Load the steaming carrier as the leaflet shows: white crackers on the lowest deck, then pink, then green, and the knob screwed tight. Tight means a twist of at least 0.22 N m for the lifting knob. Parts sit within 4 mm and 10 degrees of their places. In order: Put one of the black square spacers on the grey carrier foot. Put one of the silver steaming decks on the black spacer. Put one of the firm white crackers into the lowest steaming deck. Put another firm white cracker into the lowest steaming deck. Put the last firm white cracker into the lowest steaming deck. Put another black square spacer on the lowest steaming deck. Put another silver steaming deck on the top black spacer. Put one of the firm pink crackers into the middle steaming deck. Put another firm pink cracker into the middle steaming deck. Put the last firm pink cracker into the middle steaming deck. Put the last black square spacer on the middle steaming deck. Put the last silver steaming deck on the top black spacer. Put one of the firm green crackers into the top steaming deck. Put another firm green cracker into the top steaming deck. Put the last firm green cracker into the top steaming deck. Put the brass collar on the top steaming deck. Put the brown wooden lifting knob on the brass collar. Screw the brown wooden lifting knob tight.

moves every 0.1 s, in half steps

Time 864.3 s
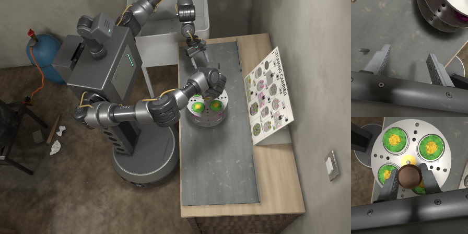C560 R492818455481591538590500545039e453741390 L486838512526587457414500448068e464762601

R478510531500484500500
R489506514500492500500
hold
hold
hold
R500502500
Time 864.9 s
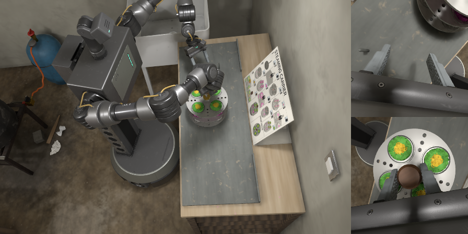C560 R489820459478591536586500551039e453741394 L486838512526587457414500448068e464762601

R500508500
R499514497
R499518497
R501516498
R500512500
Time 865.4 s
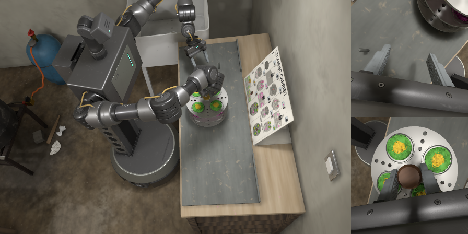C560 R489823458478591536586500551039e454743394 L486838512526587457414500448068e464762601

R500506500
R498504499
R500504500
hold
hold
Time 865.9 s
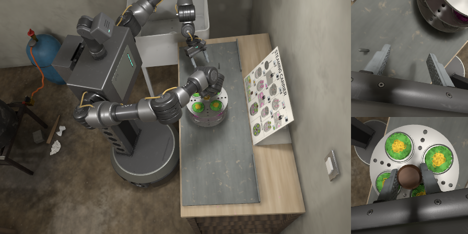C560 R489824458478591536586500551039e454744394 L486838512526587457414500448068e464762601

R499502502
hold
hold
R499504502
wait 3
R500500500500500500514
R500500500500500500513
hold
hold
